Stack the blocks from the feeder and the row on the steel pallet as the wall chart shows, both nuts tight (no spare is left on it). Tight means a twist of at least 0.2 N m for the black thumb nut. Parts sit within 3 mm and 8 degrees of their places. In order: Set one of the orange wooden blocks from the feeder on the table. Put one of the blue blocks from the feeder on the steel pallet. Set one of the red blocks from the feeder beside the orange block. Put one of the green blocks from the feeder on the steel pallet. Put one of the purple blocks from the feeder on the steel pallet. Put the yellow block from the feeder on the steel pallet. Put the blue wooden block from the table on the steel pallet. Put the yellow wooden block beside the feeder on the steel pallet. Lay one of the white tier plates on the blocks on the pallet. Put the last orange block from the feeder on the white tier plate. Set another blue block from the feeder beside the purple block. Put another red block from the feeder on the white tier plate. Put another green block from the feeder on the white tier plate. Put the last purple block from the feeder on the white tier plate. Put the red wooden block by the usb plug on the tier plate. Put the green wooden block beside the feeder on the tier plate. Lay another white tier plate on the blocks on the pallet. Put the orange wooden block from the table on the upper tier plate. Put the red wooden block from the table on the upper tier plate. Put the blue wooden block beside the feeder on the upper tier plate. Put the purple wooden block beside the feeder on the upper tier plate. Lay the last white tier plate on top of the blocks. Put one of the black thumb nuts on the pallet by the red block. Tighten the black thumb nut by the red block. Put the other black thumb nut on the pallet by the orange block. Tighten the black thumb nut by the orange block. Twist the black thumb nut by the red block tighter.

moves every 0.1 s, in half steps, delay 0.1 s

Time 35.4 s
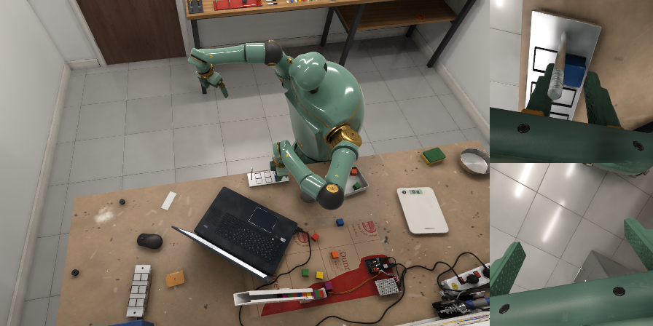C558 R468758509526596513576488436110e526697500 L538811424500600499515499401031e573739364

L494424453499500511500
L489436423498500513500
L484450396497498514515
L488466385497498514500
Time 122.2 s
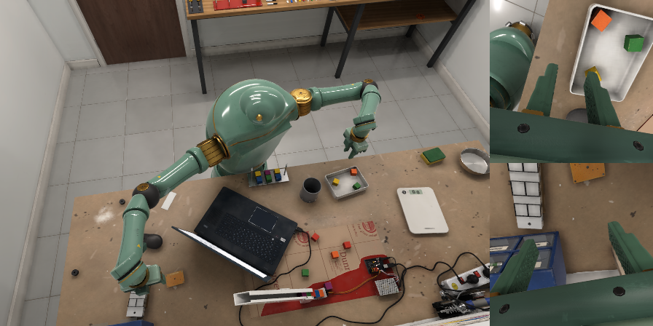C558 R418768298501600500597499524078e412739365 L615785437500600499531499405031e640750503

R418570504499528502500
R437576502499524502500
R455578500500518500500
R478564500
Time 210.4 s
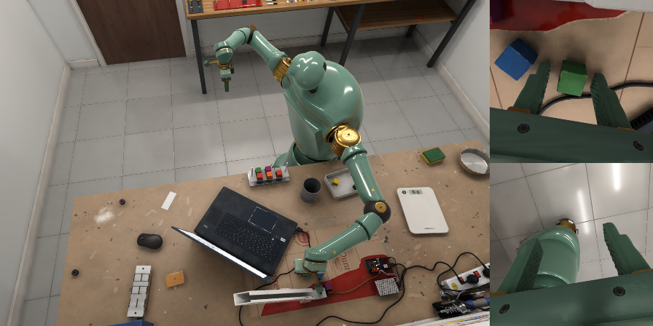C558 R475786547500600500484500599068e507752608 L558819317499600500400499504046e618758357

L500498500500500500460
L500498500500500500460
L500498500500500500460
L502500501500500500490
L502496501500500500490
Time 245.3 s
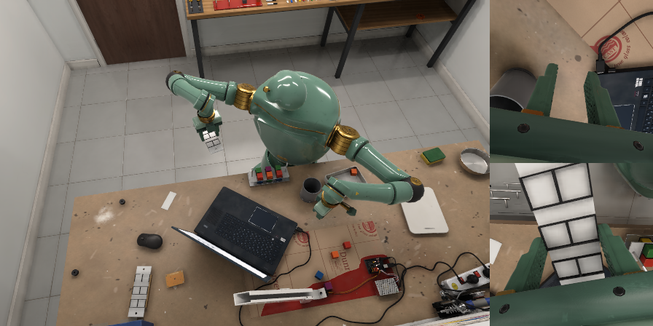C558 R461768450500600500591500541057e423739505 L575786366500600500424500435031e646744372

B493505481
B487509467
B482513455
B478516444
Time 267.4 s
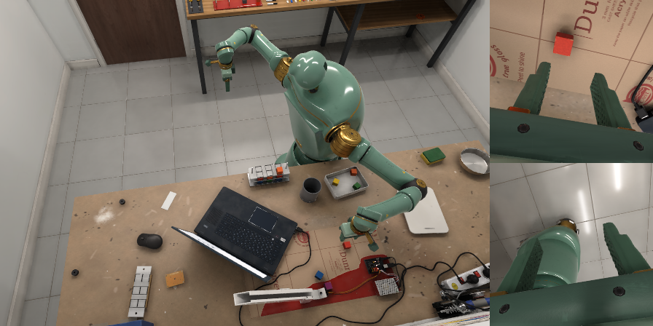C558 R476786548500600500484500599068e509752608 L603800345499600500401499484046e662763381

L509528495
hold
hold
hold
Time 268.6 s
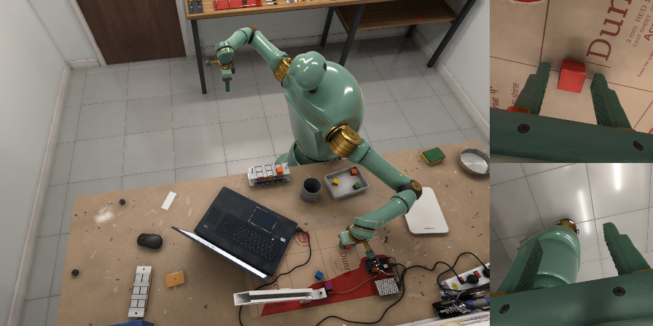C558 R476786548500600500484500599068e509753608 L605818344499600500401499483046e663773386

L500500500
L500500500500500500460
L500500500500500500460
L502498501500500500472
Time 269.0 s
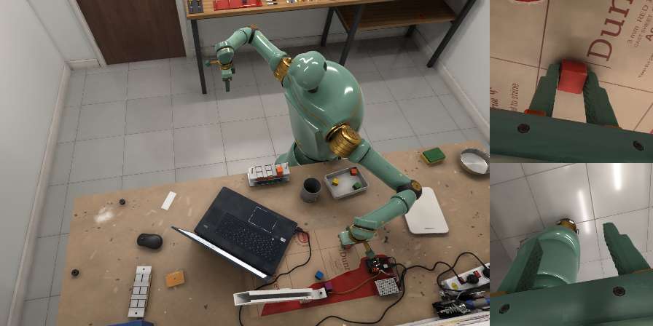C558 R476786548500600500484500599068e509752608 L605818344499600500401499483024e663774386

hold
L500496500
L501484498
L501468498
L500454500
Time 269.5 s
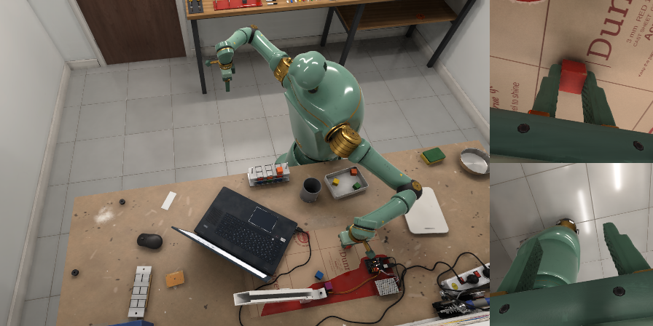C558 R476786548500600500484500599068e509752608 L605817344499600500401499483024e664773386

L500448500e496474489
L500452500e497480492
L500460500e495480491
L500478500
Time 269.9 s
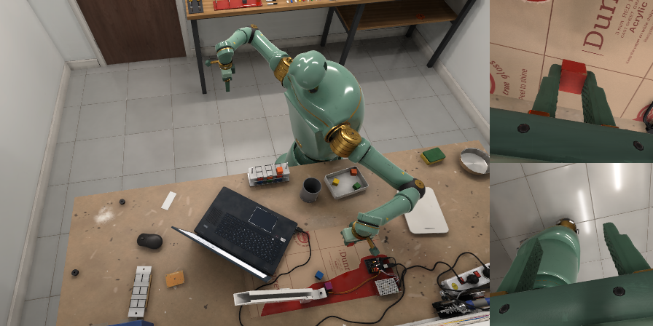C558 R476786548500600500484500599068e509752608 L605806344499600500401499483024e663768384

hold
hold
hold
L488476505
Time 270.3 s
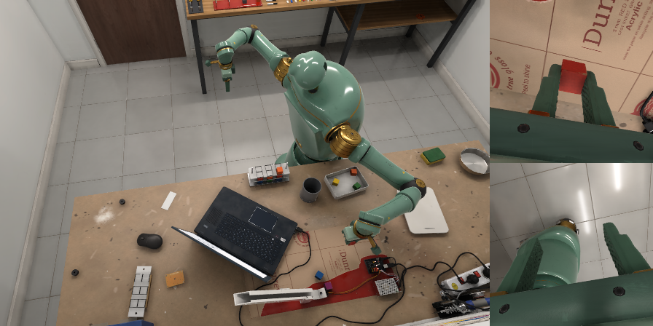C558 R476786548500600500484500599068e509752608 L605804344499600500401499483024e663766384

L474454512
L445448522
L420458532e456466454
L404470537500500500500e444478446
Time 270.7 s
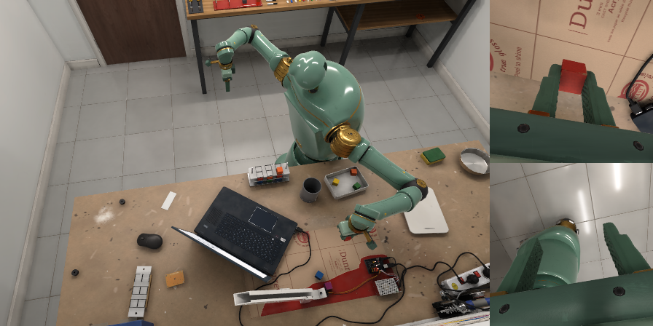C558 R476786548500600500484500599068e509752608 L597795347499600499401499483024e660761380

L398478539e430480443
L397480541e421480443
L394484543
L392484547
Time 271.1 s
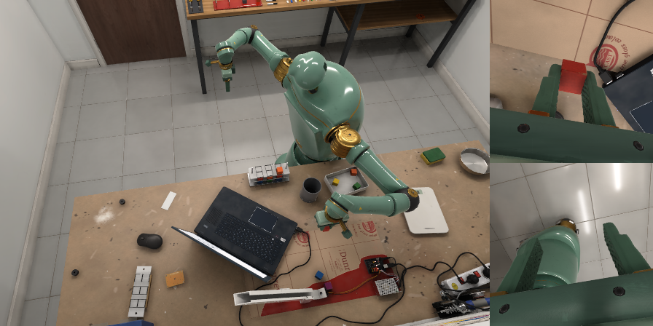C558 R476786548500600500484500599068e509753608 L575791355500600499401500483024e646756368

L397484554
L405484562499502502500
L410484569e400488473
L414482574e395484482
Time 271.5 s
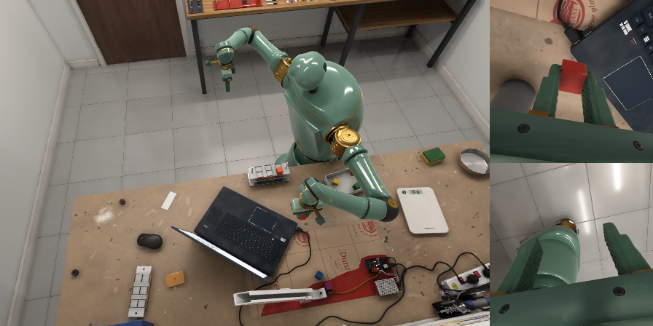C558 R476786548500600500484500599068e509753608 L553787367500600499401500484024e624754358

L419480578e394480490
L425484583e396478498
L434488588
L442488594
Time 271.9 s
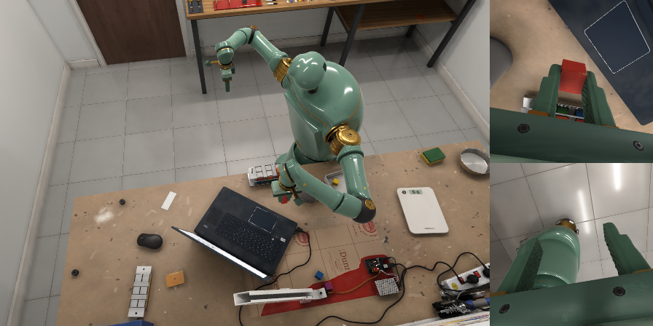C558 R476786548500600500484500599068e509753608 L536784384500600498401500484024e602750355

L447486599
L450488600500502500500
L455490600
L458494602
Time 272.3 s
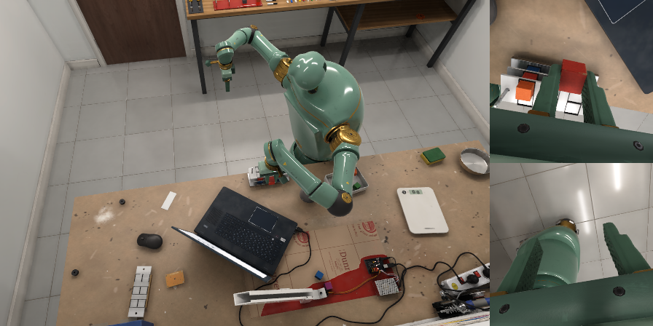C558 R476786548500600500484500599068e509753608 L525782405500600498401500485024e581744359

L463502602
L465516592e420504545
L470532574
L480552544
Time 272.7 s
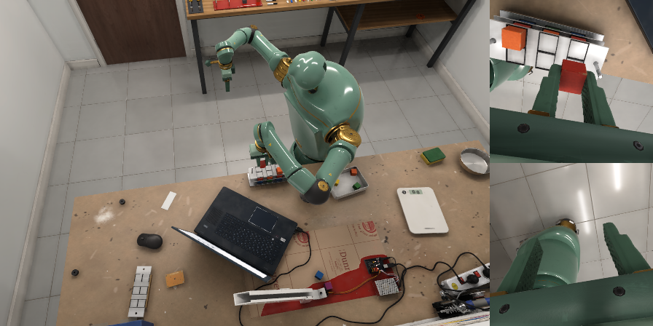C558 R476786548500600500484500599068e509753608 L517784425500600498401500485024e562741369

L492564516
L499558502
L501542498
L501522498
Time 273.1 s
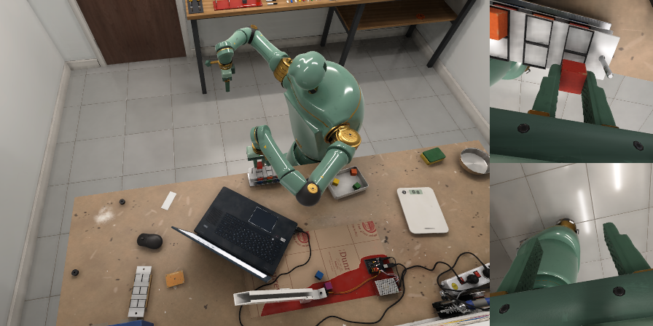C558 R476786548500600500484500599068e509753608 L515796429500600498401500485024e556749371

hold
L500500500
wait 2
L500504500
L500508500
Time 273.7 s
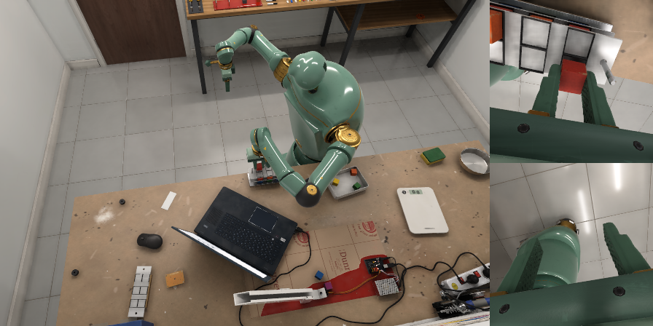C558 R476786548500600500484500599068e509753608 L515798429500600498401499485024e556751371

L500510500
L502508501500502500500
L502508501
L500506500
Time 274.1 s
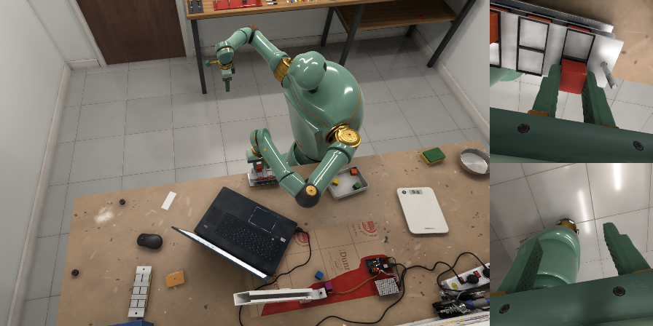C558 R476786548500600500484500599068e509753608 L515800429500600498401500485024e556753371

L500504500
hold
hold
L500502500500500500515
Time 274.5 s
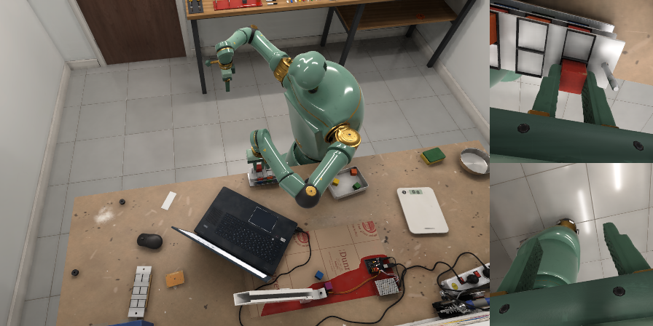C558 R476786548500600500484500599068e509753608 L515800429500600498401500486024e556754371

L500502500500500500507
hold
L502498501
L502486501
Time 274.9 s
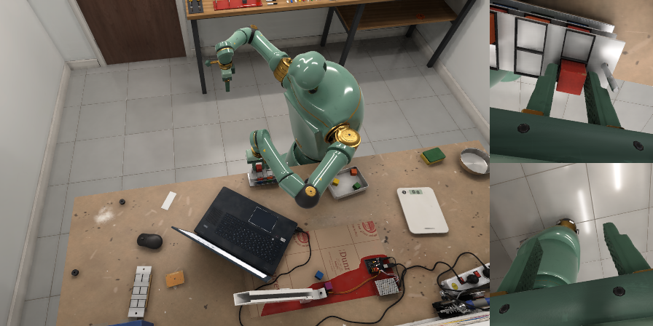C558 R476786548500600500484500599068e509753608 L515801429500600499401500486031e556754371

L501464503
L506448492499496502500
L517444475500492500500
L528454447500488500500
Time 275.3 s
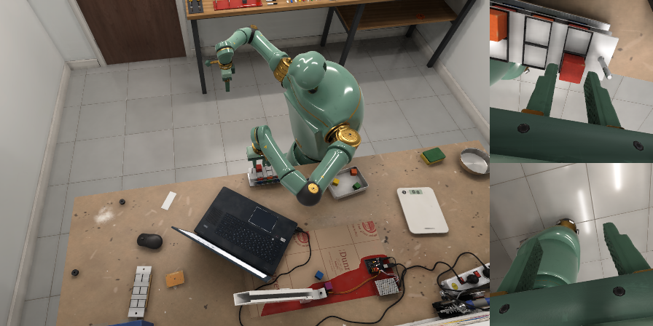C558 R476786548500600500484500599068e509753608 L515793428499600498401499484031e556749371

L539470421500486500500e572492458
L544484406500484500500
L546496402500482500500
L545500404500480500500
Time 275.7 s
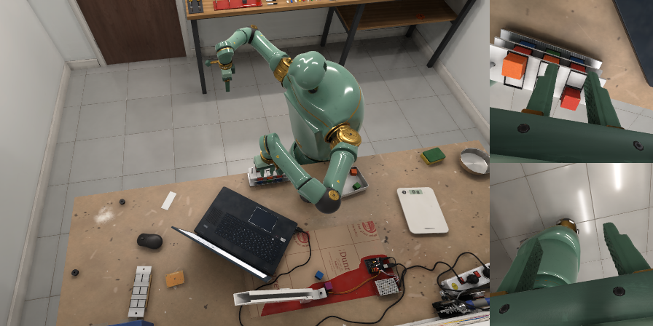C558 R476786548500600500484500599068e509753608 L524787411499600499404499473031e571746363

L547504405499480497500
L547506405499482497515
L548506403498482499500
L548508403500482500500
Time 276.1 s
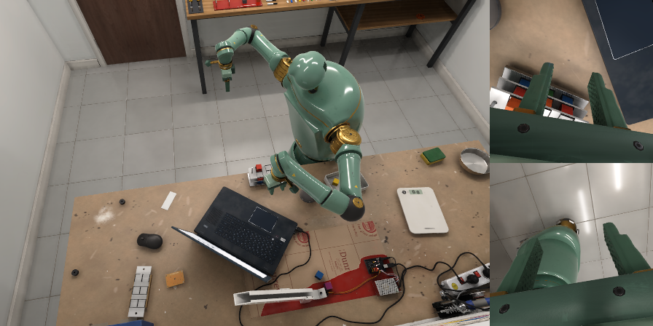C558 R476786548500600500484500599068e509753608 L533788391500600499408499460046e592748356

L549510401500482500500
L547510401498480499500
L547510401498480499500
L548512403498482499500
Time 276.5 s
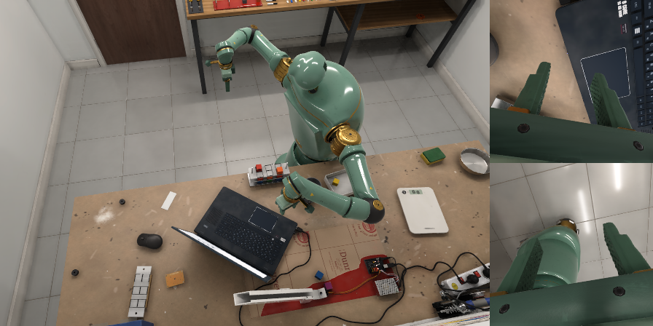C558 R476786548500600500484500599068e509753608 L543790370500600499415499448046e610752355

L548512403498482499500
L547508405500482500500
L547506405500482500500
L548506403497480501500
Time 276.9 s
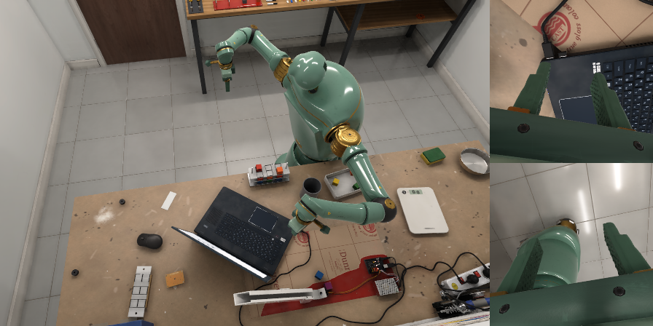C558 R476786548500600500484500599068e509753608 L553792350500600500422500437046e622754357

L547508405497480501500
L548512403498482499500
L549518401498482499500
L545526409498482499500
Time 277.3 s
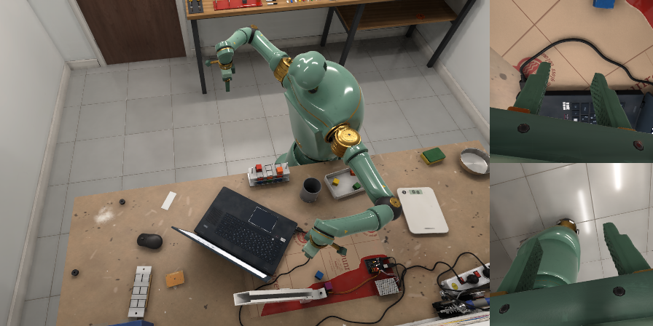C558 R476786548500600500484500599068e509752608 L564795330500600500432500427046e628755359

L537530420497484501500
L527534442497488501500
L517538466498490499500
L510532485
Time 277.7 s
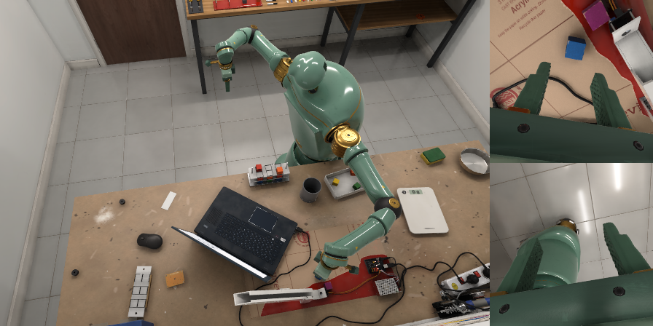C558 R476786548500600500484500599068e509753608 L571802315499600500440499420046e628756359

L503516495
L501502498
hold
hold
L502516501
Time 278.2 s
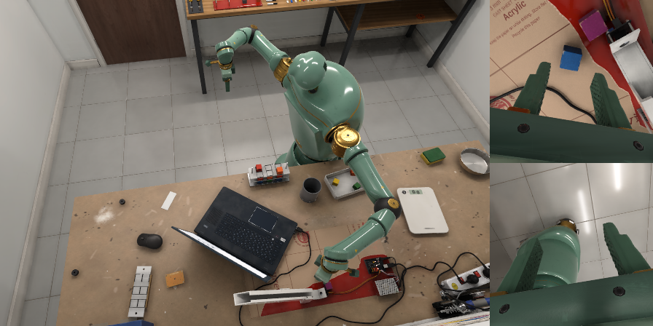C558 R476786548500600500484500599068e509752608 L572805313500600499441499419046e628756359

L502534501
L503548499
L500550500
L499540502
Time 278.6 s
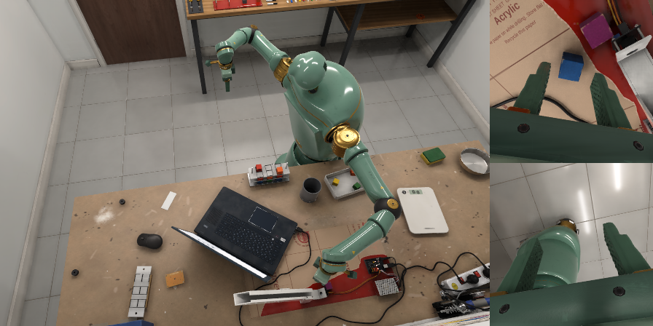C558 R476786548500600500484500599068e509752608 L572813313500600499441499419046e628757359

L501528503
L502514501499498502500
L502504501
hold
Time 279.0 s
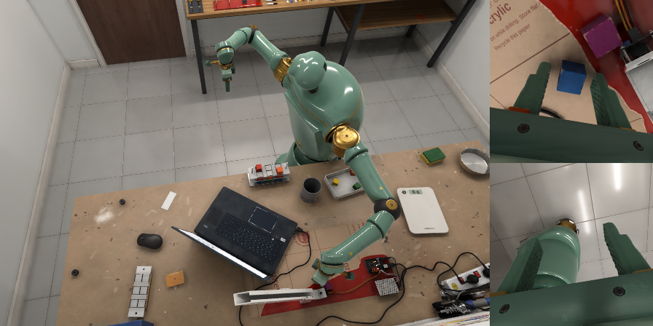C558 R476786548500600500484500599068e509752608 L572818314500600499442499418046e628758359

L499498502500500500460
L500498500500502500460
L500498500500502500469
hold
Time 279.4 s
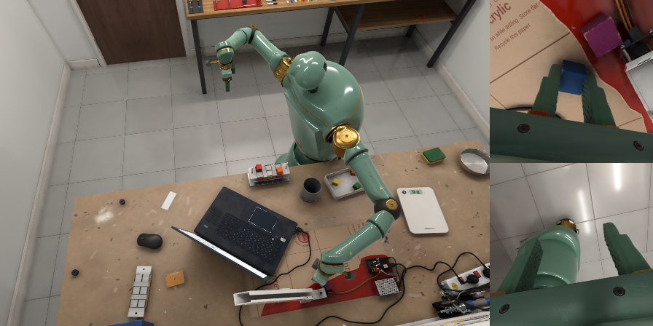C558 R476786548500600500484500599068e509752608 L572818314500600499441499419024e628758359

L502496501
L500484500
L500466500
L500452500
L500446500
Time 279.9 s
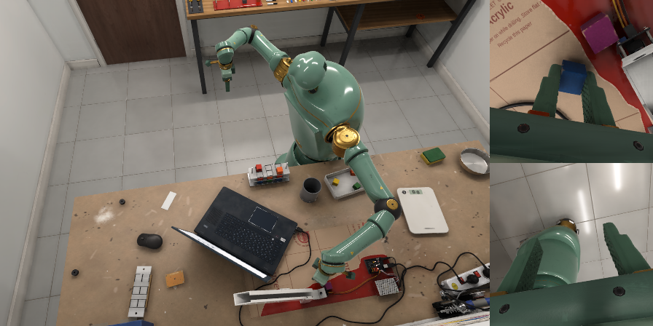C558 R476786548500600500484500599068e509752608 L572814314499600499441499419024e629757359

L500450500
L499462502
L499480502
L500492500
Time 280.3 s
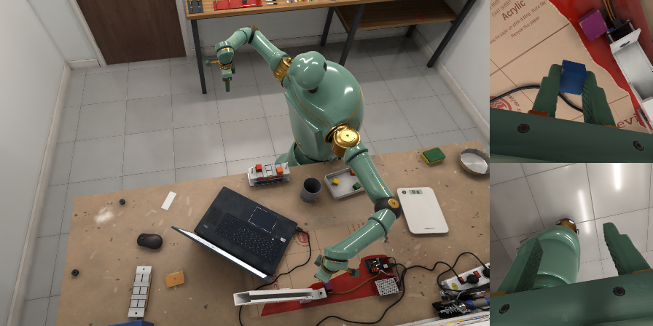C558 R476786548500600500484500599068e509752608 L572804314499600499441499419024e628756359

hold
hold
L496478512500502500500
L489458526500506500500
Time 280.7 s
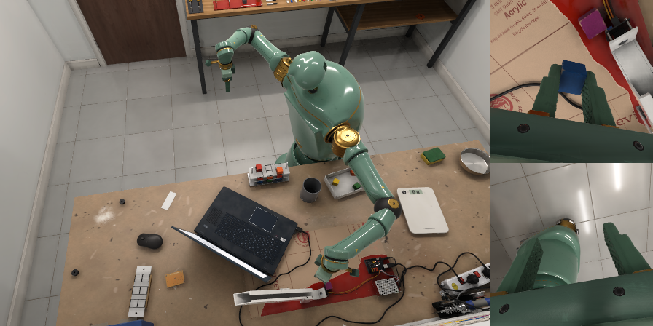C558 R476786548500600500484500599068e509752608 L571803314500600499441499419024e628756359

L476454553500512500500
L463460575500518500500
L457472591501520498500
L455480596503520499500
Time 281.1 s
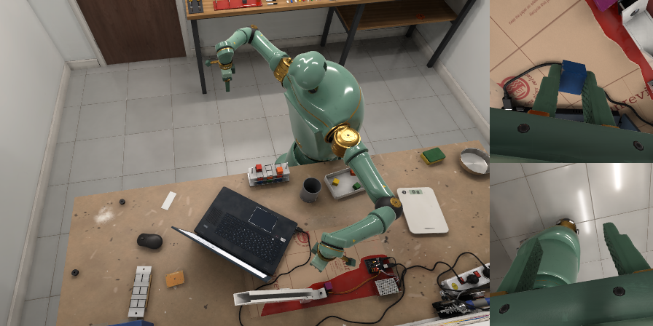C558 R476786548500600500484500599068e509752608 L566795324499600498435498424024e628755359

L452486597503520499500
L450488596502520501500
L451488599502520501500e467492490
L452486601501520498500e459488489
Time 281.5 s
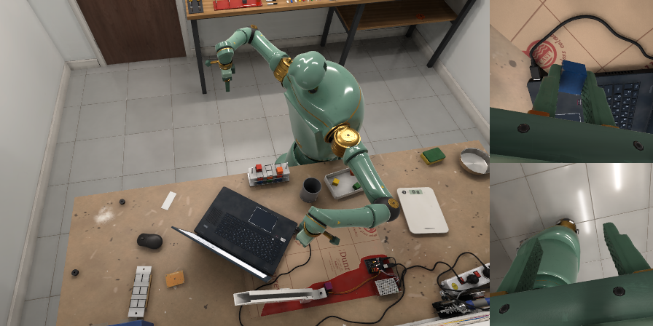C558 R476786548500600500484500599068e509752608 L556792343499600498425498434024e625755358

L450486600501520498500e450488489
L449490598502520501500
L449490598502520501500
L453488599502520501500
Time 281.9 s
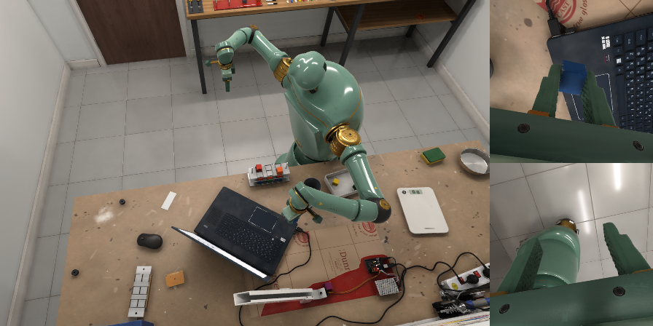C558 R476786548500600500484500599068e509753608 L546789364500600498416499446024e615753356

L450490600501522498500
L449490598501520498500
L448492595502520501500
L449492598502520501500
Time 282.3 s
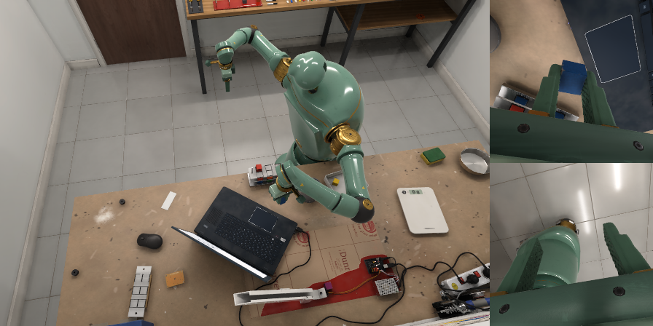C558 R476786548500600500484500599068e509753608 L535787384500600498409499459024e598750355

L452494597502520501500
L455496596502520501500
L454506593500520500500
L454516589500518500500
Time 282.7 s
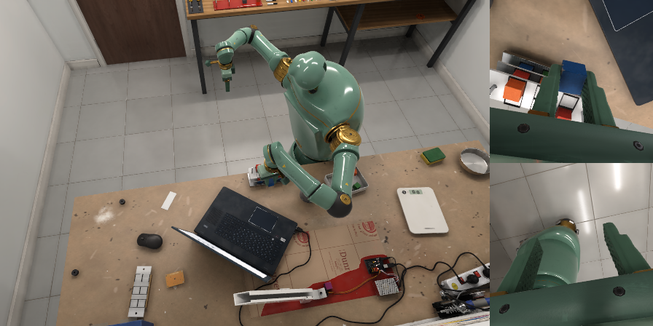C558 R476786548500600500484500599068e509753608 L525786405500600498404499473024e578746360

L463534571502516501500
L475546550501512503500
L488546525501506503500
L497538510
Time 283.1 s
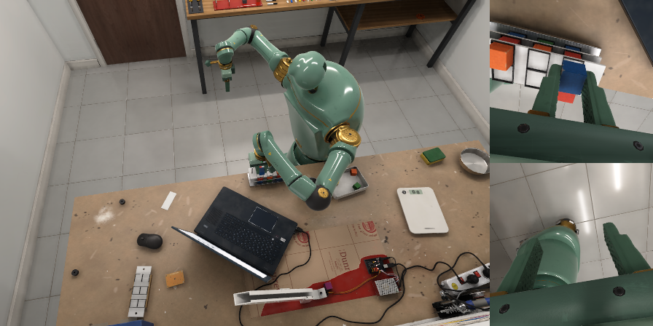C558 R476786548500600500484500599068e509753608 L517792420500600498401500484024e563749367

L501522503
hold
hold
hold
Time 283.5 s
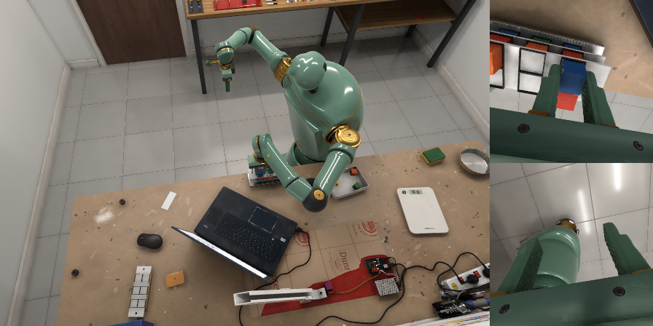C558 R476786548500600500484500599068e509753608 L516798421499600498401499485024e562753367

L501504503
L501508507
L502510505
L501508503
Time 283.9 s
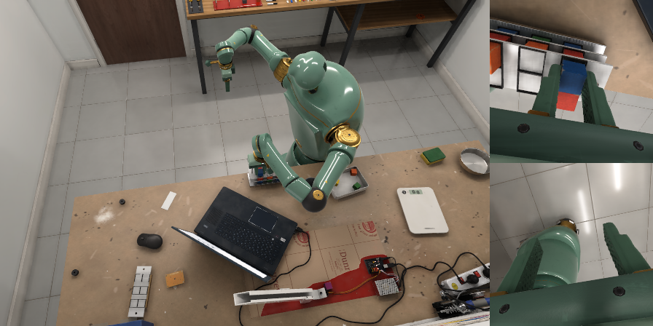C558 R476786548500600500484500599068e509753608 L516799422499600498401499485024e561753367

L500508500
L501510498
hold
hold
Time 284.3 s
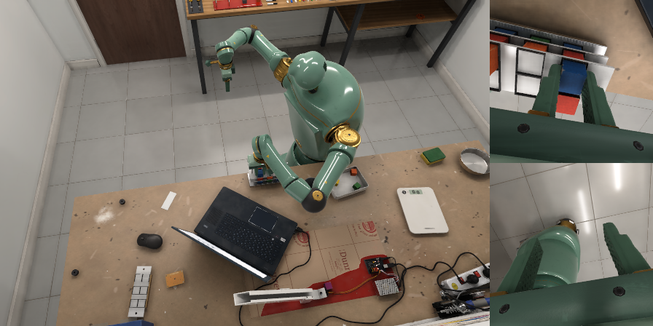C558 R476786548500600500484500599068e509753608 L516800422499600498401499485024e561755367

hold
L502504501500500500515
L502504501500500500507
hold
hold
